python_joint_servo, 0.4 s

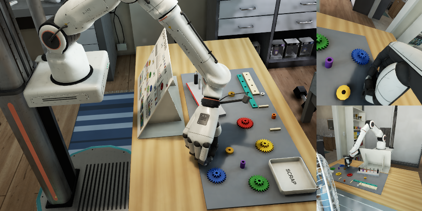R joints 18 52 92 -69 64 129, 569 -330 4, 8 -10 -99, -56 -83 4, 1, tips 24 49 154, 26 81 156, 9 62 100, -14 57 89, -30 56 80. Torso joints 586. Base. Camera 427 -1044 842, -2 78 -63, 100 -3 -7
arm.servo_j([0.320, 0.915, 1.611, -1.205, 1.112, 2.250])
arm.gripper.move(0.001)
arm.move_thumb(0.024, 0.049, 0.154)
arm.move_index(0.026, 0.081, 0.156)
arm.move_middle(0.009, 0.062, 0.100)
arm.move_ring(-0.014, 0.057, 0.089)
arm.move_little(-0.030, 0.056, 0.080)
torso.move(0.586)
base.move(0.000, 0.000, 0.000)

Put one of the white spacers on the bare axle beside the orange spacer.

arm.servo_j([0.316, 0.852, 1.638, -1.193, 1.141, 2.210])
arm.gripper.move(0.000)
arm.move_thumb(0.024, 0.052, 0.153)
arm.move_index(0.026, 0.079, 0.155)
arm.move_middle(0.009, 0.062, 0.097)
arm.move_ring(-0.014, 0.058, 0.086)
arm.move_little(-0.030, 0.057, 0.078)
